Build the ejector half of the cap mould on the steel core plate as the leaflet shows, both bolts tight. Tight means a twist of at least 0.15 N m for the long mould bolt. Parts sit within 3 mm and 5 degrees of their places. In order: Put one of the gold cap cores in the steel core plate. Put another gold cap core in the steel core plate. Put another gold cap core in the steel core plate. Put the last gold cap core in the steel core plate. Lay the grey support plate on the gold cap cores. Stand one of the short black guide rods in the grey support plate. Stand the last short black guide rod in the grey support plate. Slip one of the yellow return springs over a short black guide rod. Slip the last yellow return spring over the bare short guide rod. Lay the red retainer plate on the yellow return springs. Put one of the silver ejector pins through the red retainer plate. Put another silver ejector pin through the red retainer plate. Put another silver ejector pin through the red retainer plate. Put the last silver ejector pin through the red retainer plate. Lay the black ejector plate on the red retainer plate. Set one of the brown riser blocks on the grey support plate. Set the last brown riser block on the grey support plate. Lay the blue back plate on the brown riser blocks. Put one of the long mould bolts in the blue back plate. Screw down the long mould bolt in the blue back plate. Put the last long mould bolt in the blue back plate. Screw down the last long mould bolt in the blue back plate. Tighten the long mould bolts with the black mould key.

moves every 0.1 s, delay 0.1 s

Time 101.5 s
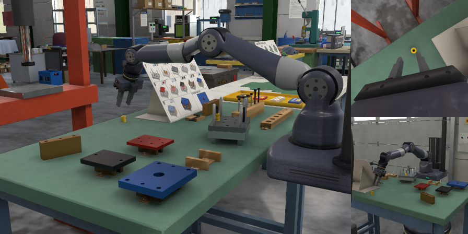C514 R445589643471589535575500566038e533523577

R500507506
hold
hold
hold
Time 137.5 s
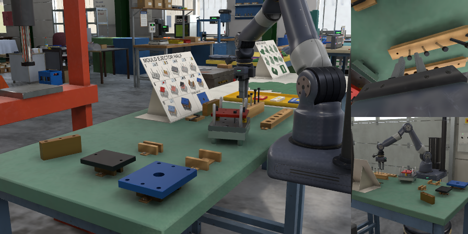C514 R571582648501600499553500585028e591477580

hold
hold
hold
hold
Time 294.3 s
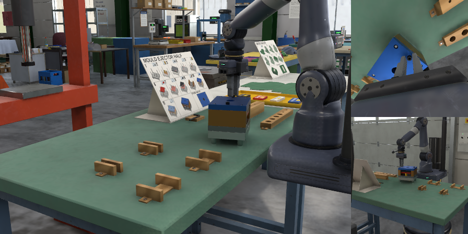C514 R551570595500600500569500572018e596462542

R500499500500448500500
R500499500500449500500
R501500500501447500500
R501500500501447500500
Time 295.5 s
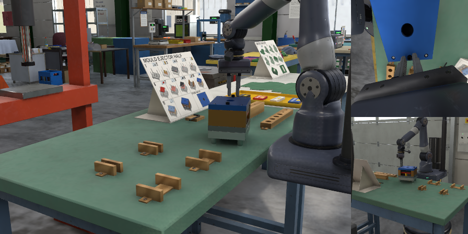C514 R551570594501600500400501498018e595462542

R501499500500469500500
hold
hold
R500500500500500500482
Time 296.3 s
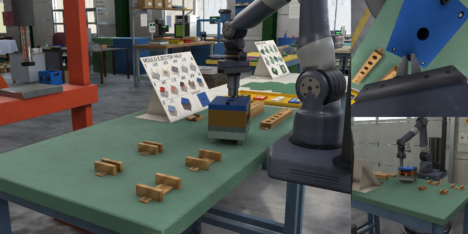C514 R551570594500600500412500453011e595462542

hold
R501500500500522500500
R501500500500544500500
R501500500500551500500
R501500500500552500500
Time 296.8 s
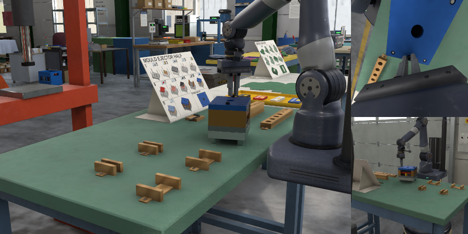C514 R551570594500600500402500483010e596462542

R501500500500552500500
R501500500500553500500
R500500500500551500500
R500500500500552500500
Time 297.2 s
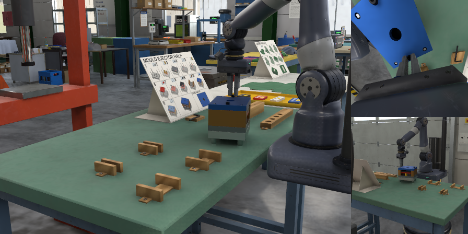C514 R551570594500600500418500557010e596462542

R500500500500552500500
R500500500500553500500
R500500500500551500500
R500500500499553500500
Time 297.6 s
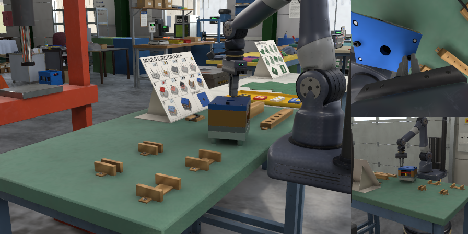C514 R551570594500600500482500598010e596462541

R500500500499552500500
R501500500500552500500
R501500501500551500500
R500500501500552500500
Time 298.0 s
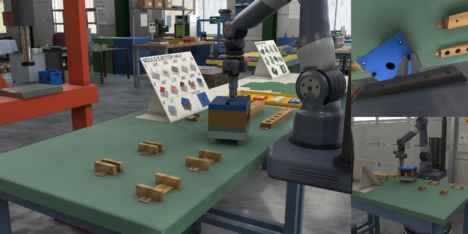C514 R551570594500600500556500583010e596462541

R500500501500552500500
R500500501500553500500
R500500501500552500500
R501500501500553500500
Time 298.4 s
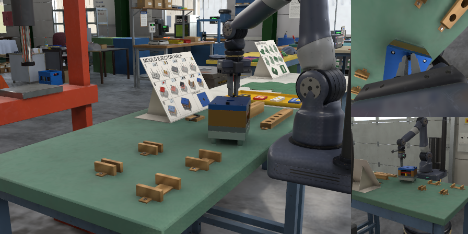C514 R551570594500600500598500519010e596462542

R501500501500553500500
R501500501500552500500
R501500501500552500500
R501500501500553500500
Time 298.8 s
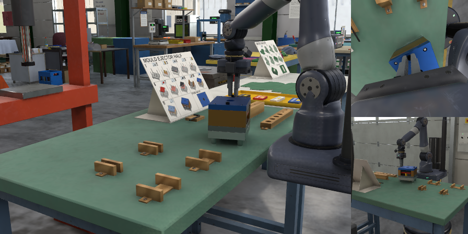C514 R551570594500600500583500445010e596462542

R501500500500553500500
R501500500500552500500
R501500500500552500500
R501500500500551500500
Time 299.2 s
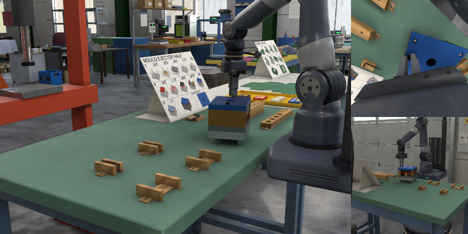C514 R551570594500600500519500402010e596462542

R501500500499552500500
R501500500499548500514
R501500500500531500508
R501500500500511500500
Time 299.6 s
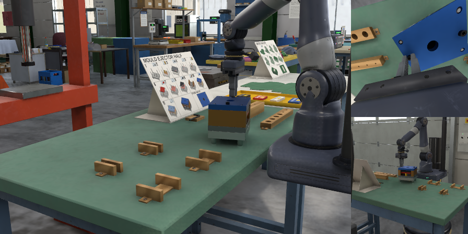C514 R551570594500600500446500416014e596462542

hold
R500499501500496500500
R500499501500477500500
R500500500500458500500
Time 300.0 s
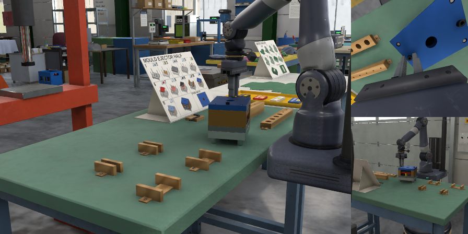C514 R551570595500600500440500420019e596462542

R500500500500449500500
R500500500500447500500
R500500500500446500500
R501500500500446501500
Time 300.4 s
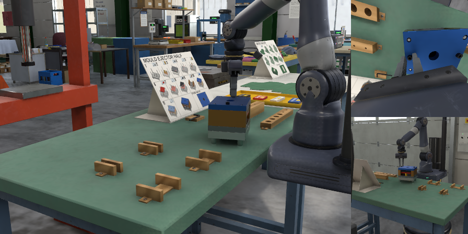C514 R551570595500600500505500400019e595462542

R501499500500446501500
R501499500500446500500
R500500500500446500500
R500500500500446500500
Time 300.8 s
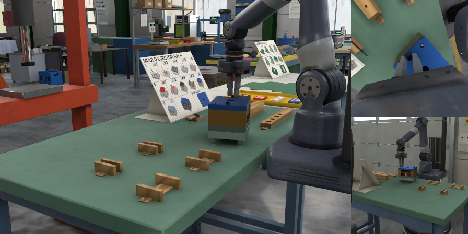C514 R551570595500600500576500434019e596462542

R500500500500446500500
R500500500500446500500
R501500500500447500500
R501499500500447501500
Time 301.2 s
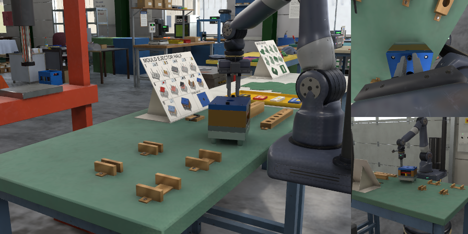C514 R551570595501600500600500509019e595462542

R501499500500446501500
R500500500500447500500
R500500500500446500500
R500500500500447500500
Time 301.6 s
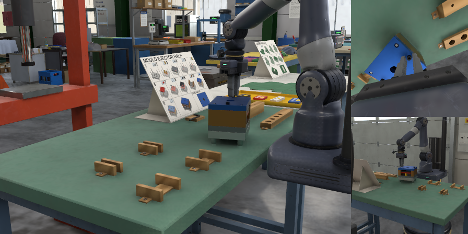C514 R551570594500600500563500578019e595462542

R501500500501447500500
R501500500501447500500
R501499500500446500500
R500499500500447500500
